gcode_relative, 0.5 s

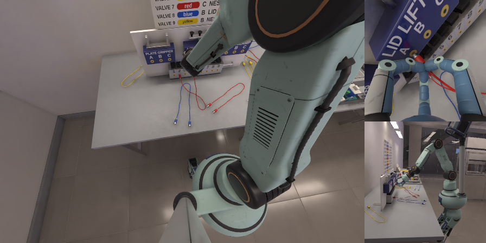R 560 64 164, 73 -16 -67, -69 -15 -71, 1, tips 0 -9 130, 8 2 133, -8 2 133. Base. Head -9 68. Camera 28 201 661, 37 -6 -93, -16 -99 0

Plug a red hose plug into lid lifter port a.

G91 G1 X15.1 Y0.1 Z-0.2 A0.0 B0.0 C0.0 S0.0
